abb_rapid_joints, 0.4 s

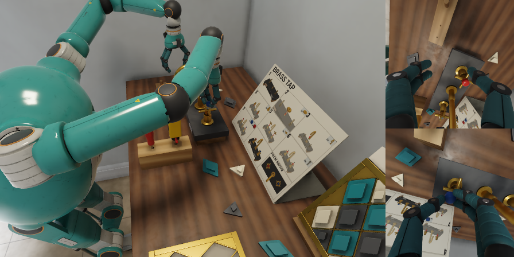R joints 119 19 -67 54 92 -100 -48, 554 71 173, -1 0 -100, -33 95 0, 13, tips 0 -17 145, 12 14 147, -12 14 147. L joints 136 91 -110 102 -69 85 52, 479 358 189, 0 0 -100, 94 33 0, 69, tips 0 43 146, 12 -42 147, -12 -42 147. Torso joints 422. Base. Camera 342 -656 692, 15 74 -65, 98 -21 -2
T_ROB_R: MoveAbsJ [119.0,19.3,-67.4,53.9,92.1,-99.9,-48.3], vmax, fine, tool0;
T_ROB_R: g_MoveTo 13.4;
T_ROB_R: Set_thumb [0.0,-16.7,145.5];
T_ROB_R: Set_index [11.5,13.7,146.5];
T_ROB_R: Set_middle [-11.5,14.0,146.6];
T_ROB_L: MoveAbsJ [136.5,90.5,-109.9,101.5,-68.6,84.7,52.5], vmax, fine, tool0;
T_ROB_L: g_MoveTo 68.7;
T_ROB_L: Set_thumb [0.0,43.4,145.7];
T_ROB_L: Set_index [11.5,-42.4,146.7];
T_ROB_L: Set_middle [-11.5,-42.5,146.6];
Set_torso [422.4];
Set_base [0.0,0.0,0.0];

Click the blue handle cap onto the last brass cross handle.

T_ROB_R: MoveAbsJ [118.2,17.1,-67.5,53.2,90.9,-98.4,-47.8], vmax, fine, tool0;
T_ROB_R: g_MoveTo 0.0;
T_ROB_R: Set_thumb [0.0,-6.4,141.4];
T_ROB_R: Set_index [11.5,4.1,142.8];
T_ROB_R: Set_middle [-11.5,5.4,143.6];
T_ROB_L: MoveAbsJ [136.5,90.6,-109.9,101.5,-68.6,84.7,52.4], vmax, fine, tool0;
T_ROB_L: g_MoveTo 68.9;
T_ROB_L: Set_thumb [0.0,43.6,145.7];
